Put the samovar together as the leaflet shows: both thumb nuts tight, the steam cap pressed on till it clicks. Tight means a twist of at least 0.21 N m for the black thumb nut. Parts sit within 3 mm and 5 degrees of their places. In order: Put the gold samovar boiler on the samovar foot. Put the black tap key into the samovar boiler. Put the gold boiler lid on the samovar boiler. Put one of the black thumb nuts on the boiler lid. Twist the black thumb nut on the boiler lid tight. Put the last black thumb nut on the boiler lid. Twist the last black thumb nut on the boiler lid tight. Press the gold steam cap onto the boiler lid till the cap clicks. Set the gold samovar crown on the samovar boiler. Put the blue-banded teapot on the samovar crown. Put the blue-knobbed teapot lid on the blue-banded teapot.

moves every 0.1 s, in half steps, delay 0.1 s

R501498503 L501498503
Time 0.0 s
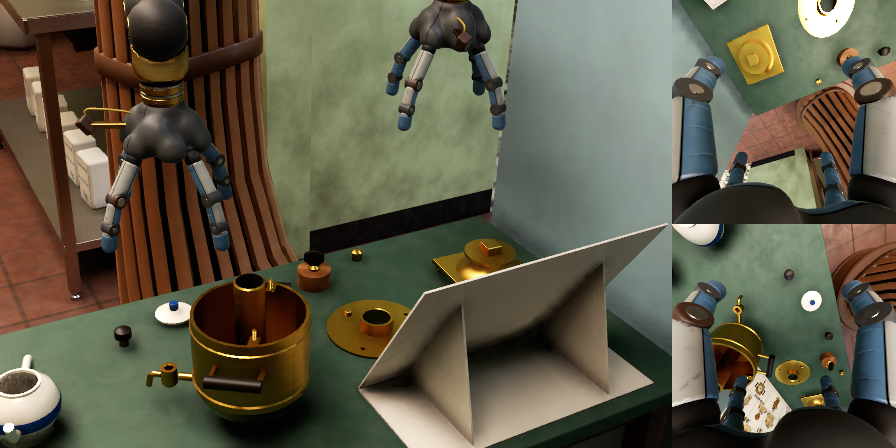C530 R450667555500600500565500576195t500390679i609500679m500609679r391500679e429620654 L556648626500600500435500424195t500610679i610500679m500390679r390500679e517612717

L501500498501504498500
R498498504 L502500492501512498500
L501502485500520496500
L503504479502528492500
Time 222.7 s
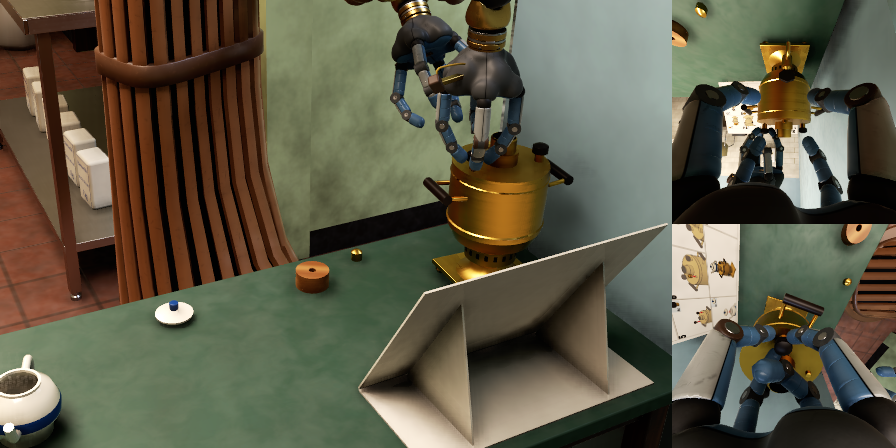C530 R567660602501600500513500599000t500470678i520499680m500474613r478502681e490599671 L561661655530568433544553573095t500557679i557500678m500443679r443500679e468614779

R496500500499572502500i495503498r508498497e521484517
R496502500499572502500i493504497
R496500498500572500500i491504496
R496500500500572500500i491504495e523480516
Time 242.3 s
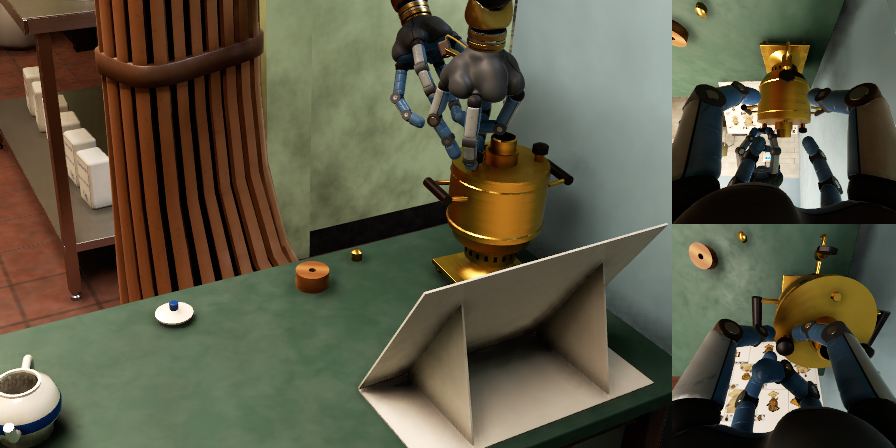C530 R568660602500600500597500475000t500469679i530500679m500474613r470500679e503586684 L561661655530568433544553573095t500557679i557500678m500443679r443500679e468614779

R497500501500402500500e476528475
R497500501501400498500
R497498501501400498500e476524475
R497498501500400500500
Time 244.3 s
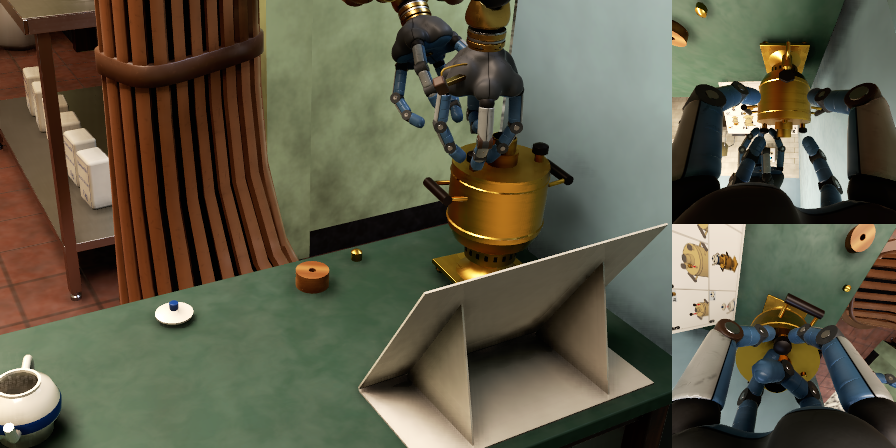C530 R567660602500600500497500600000t500469679i522500679m500474613r476500680e489599671 L561661655530568433544553573095t500557679i557500678m500443679r443500679e468613779

Ri496500499r504499500
Ri495501499
hold
Rr505500499
R498502499500508500500i494502498r506500498
R498502499500542500500i493502497r508500497
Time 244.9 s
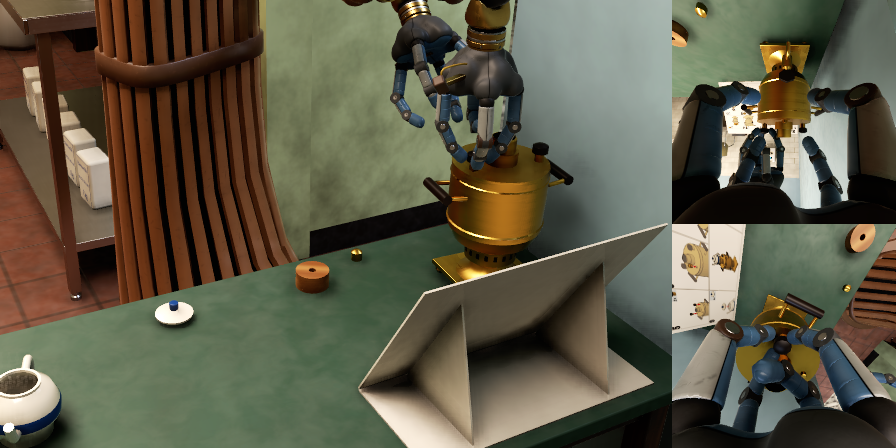C530 R567659602500600500497500600000t500470678i520500680m500474613r477500681e489599671 L561661655530568433544553573095t500557679i557500678m500443679r443500679e468613779

R497502501500580500500i491501496r509499496e523484518
R497502501502598501500
R497502501502602501500e529476523
R496502498499602502500
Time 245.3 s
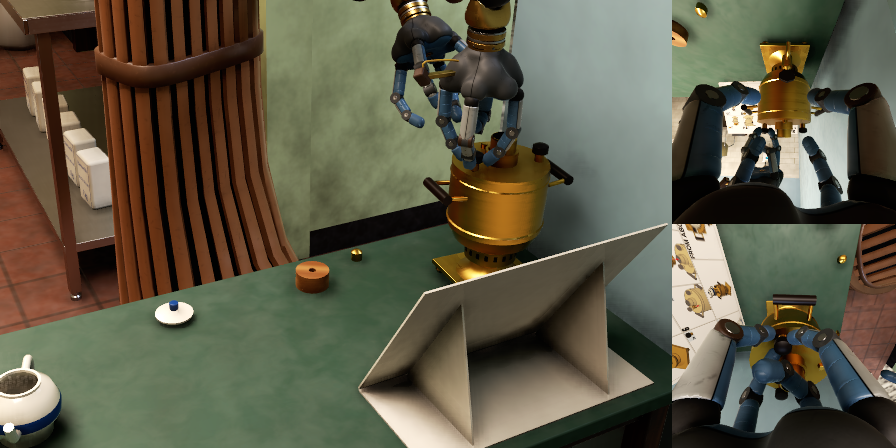C530 R567660602501600500546499589000t500470678i519500680m500474613r477501681e492597674 L561661655530568433544553573095t500557679i557500678m500443679r443500679e468614779

R496500498499602502500i497499498r507498497e528474525
R496500498499602502500
R496500500499600502500e529468523
R496500500500600500500
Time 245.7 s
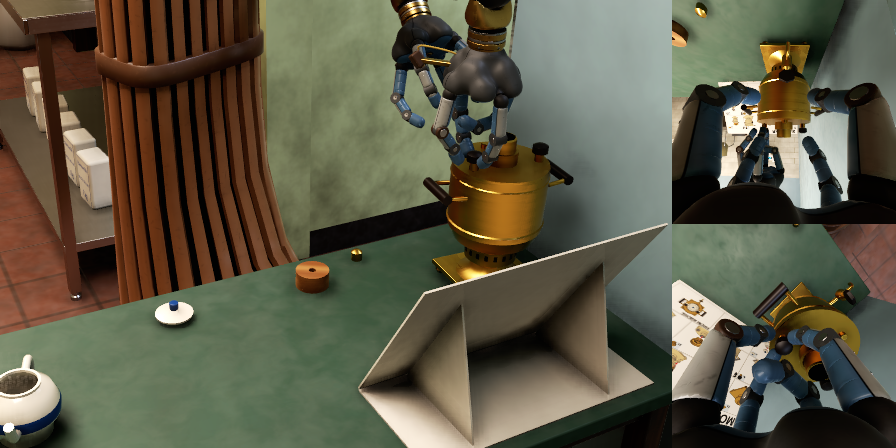C530 R568660602500600500595500532000t500470678i520500680m500474613r478503681e498592680 L561661655530568433544553573095t500557679i557500678m500443679r443500679e468614779

R497500501500594500500i496501498
R496500500499558502500
hold
R496500500500502500500
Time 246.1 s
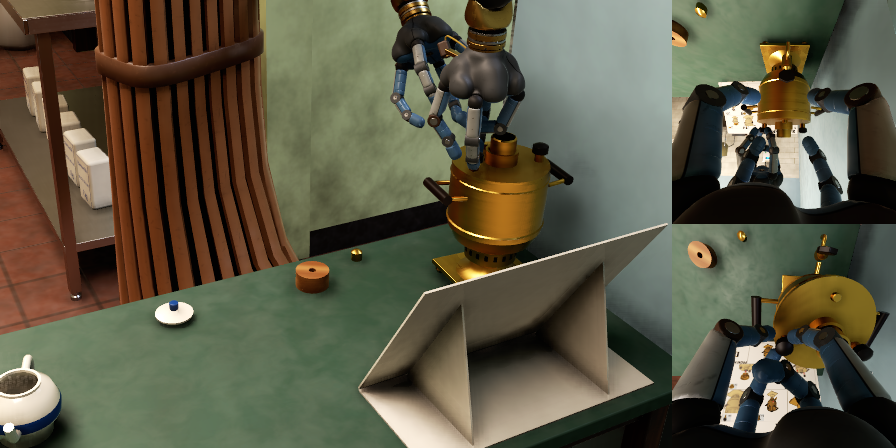C530 R568660602500600500595500469000t500470678i521500680m500474613r478503681e502586684 L561661655530568433544553573095t500557679i557500678m500443679r443500679e468613779

hold
Ri504500500r496500500
hold
Ri504500500r496500500
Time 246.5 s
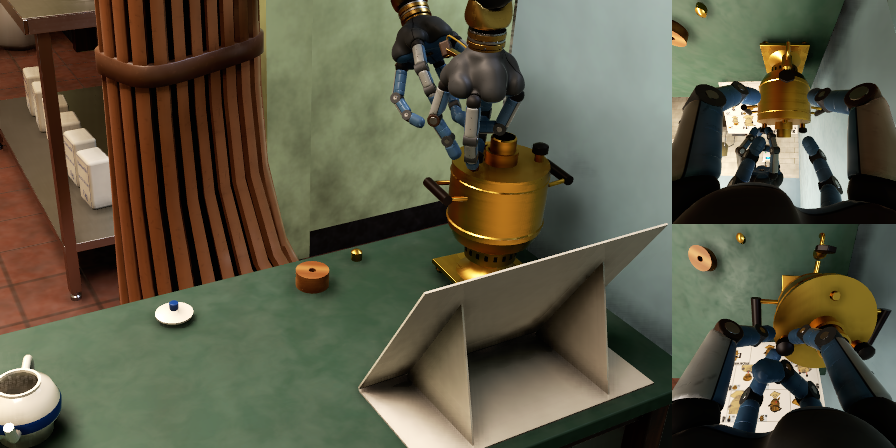C530 R567660602500600500595500468000t500470678i523500680m500474613r477503681e502586684 L561661655530568433544553573095t500557679i557500678m500443679r443500679e468613779

Ri504500500r496500500
Ri504500500r496499500
Ri504500500r496498500
hold
